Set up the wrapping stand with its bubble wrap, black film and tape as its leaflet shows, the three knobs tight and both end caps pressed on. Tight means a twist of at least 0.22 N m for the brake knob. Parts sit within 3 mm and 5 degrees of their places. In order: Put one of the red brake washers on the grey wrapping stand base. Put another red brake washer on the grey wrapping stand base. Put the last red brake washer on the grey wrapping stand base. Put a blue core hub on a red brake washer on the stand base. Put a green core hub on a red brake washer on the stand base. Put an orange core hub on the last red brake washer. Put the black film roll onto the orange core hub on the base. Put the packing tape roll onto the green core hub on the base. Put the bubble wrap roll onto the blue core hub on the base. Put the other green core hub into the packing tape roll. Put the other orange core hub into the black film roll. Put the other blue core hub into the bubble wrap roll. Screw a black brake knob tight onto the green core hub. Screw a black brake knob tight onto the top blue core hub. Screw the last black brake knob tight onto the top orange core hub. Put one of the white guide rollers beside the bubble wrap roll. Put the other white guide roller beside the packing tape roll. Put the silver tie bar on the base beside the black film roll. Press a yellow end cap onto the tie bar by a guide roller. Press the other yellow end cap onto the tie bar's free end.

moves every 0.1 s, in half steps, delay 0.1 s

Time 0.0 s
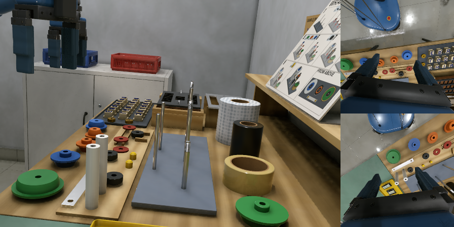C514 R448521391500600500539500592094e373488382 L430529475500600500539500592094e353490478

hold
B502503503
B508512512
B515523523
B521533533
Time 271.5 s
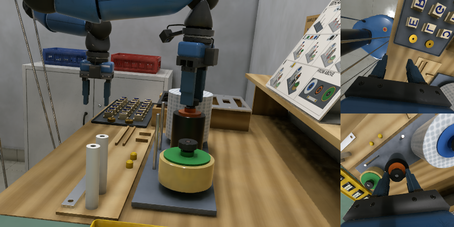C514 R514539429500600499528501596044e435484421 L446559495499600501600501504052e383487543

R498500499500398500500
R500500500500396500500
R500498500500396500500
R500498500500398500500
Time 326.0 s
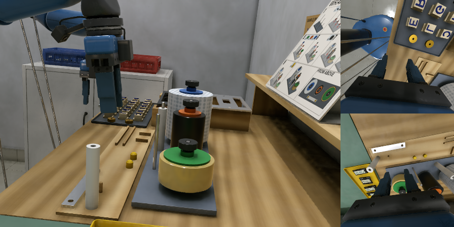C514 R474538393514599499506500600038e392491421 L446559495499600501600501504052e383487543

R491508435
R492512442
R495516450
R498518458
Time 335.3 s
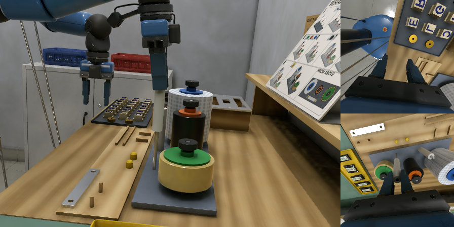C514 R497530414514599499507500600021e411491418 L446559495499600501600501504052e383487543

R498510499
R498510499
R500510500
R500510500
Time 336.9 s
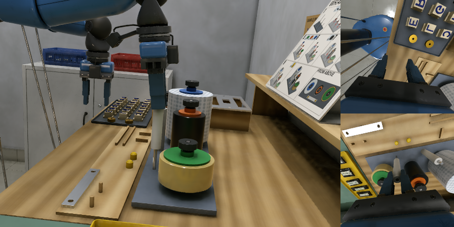C514 R496540414514599499507500600021e409491418 L446559495499600501600501504052e383487543

R500510500
R500510500
R500510500
R500510500
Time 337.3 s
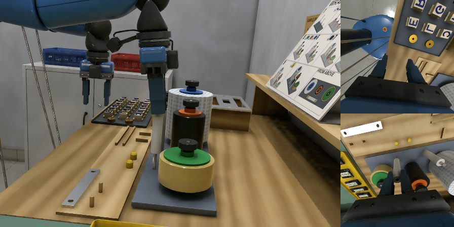C514 R497542414514599499507500600021e409491418 L446559495499600501600501504052e383487543

R500510500
R498510499
R500510500
R500510500
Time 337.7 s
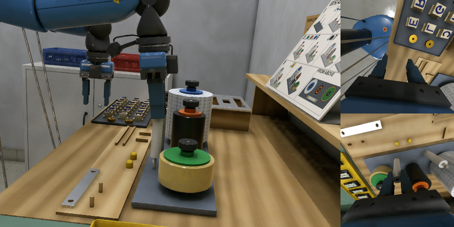C514 R496545414514599499507500600021e409491418 L446559495499600501600501504052e383487543

R500510500
R499510502
R499510502
R500510500
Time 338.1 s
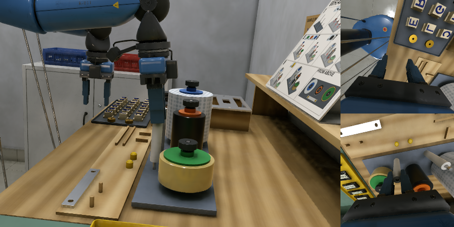C514 R497547415514599499507501600021e409491418 L446559495499600501600501504052e383487543

R500510500
R500508500
R498510499
R498512499
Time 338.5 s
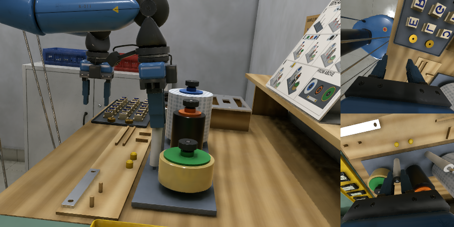C514 R497549414514599499507500600021e409491418 L446559495499600501600501504052e383487543

R500510500
R500506500
R500504500
R500504500
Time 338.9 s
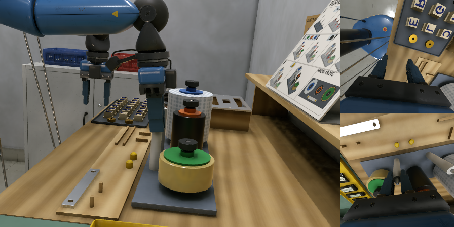C514 R496552414514599499507500600021e409491418 L446559495499600501600501504052e383487543

R500504500
hold
R500506500
hold
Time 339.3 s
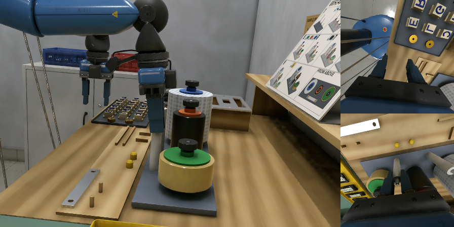C514 R496552414514599498507501600021e409491418 L446559495499600501600501504052e383487543

R500500500
hold
hold
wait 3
R500500500500500500515
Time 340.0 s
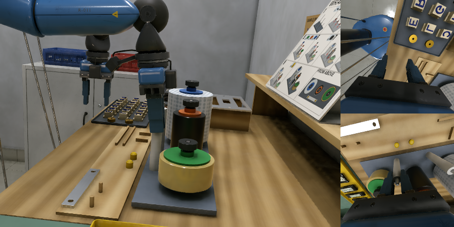C514 R496552414514599499507500600021e409491418 L446559495499600501600501504052e383487543

hold
hold
hold
hold
hold
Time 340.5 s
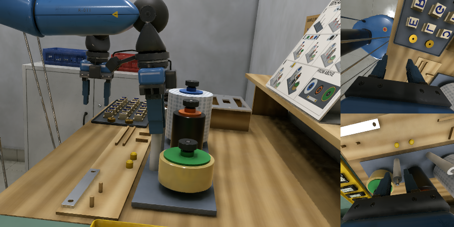C514 R496552414514599499507500600036e409491418 L446559495499600501600501504052e383487543

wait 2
R496498500
R491496501
R485494500
R480490500500498500500
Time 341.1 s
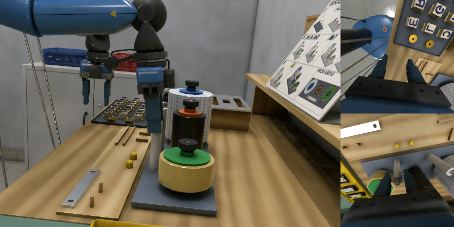C514 R495551414514599499507500600036e407491418 L446559495499600501600501504052e383487543

R474490500500494500500
R468490497499490502500
R466490492499484502500
R465488489497478501500
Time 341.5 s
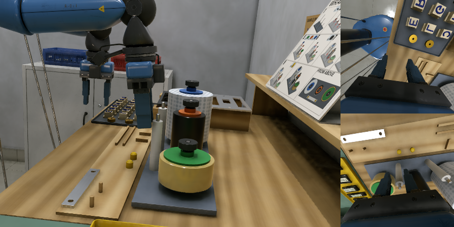C514 R488549414514599499499501600036e400492418 L446559495499600501600501504052e383487543

R462488486497474501500
R459492484498472504500
R459496480498470504500
R461500474497470501500
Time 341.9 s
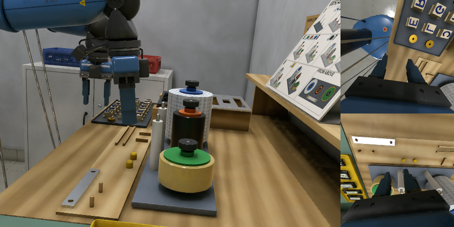C514 R479547410512599501477502597036e393491419 L446559495499600501600501504052e383487543

R465506470497468501500
R469510467498466504500
R472514464498466504500
R474516465497466503500
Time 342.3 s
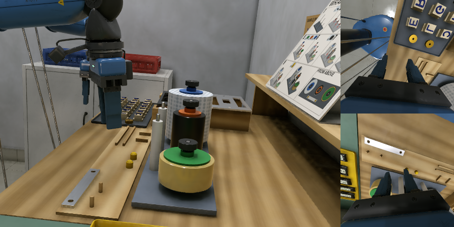C514 R472549403510599503453503588036e389491420 L446559495499600501600501504052e383487543

R477518466497464503500
R479520467497464503500
R480522470497464503500
R481524474497464503500
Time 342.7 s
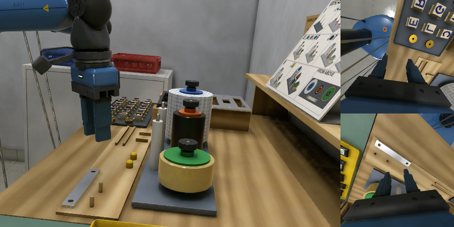C514 R467553395507600503430503572036e389491422 L446559495499600501600501504052e383487543

R485528478497464503500
R489530484497464503500
R494530489497466503500
R496530494497466503500
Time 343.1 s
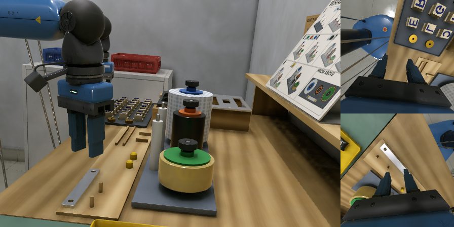C514 R465560391504600502413503550036e390491422 L446559495499600501600501504052e383487543

R497528497497468503500
R497524497497468501500
R497520497497470501500
R496518498499472502500
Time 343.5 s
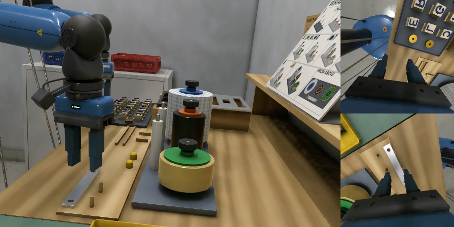C514 R464566391502600501404502527036e391491421 L446559495499600501600501504052e383487543

R498514499499474502500
R501510498497478501500
R500508500497484501500
R498504499499488502500
